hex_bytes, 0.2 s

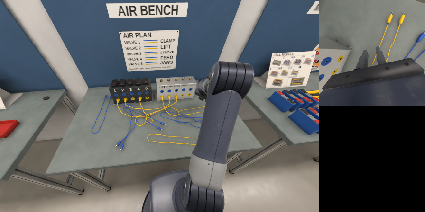R 329 577 623, 33 87 38, 75 1 -67, 26. Base. Camera 657, 0 72 69, 100 0 0

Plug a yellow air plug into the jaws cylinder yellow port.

966A3F91E650804AD2C49800800800
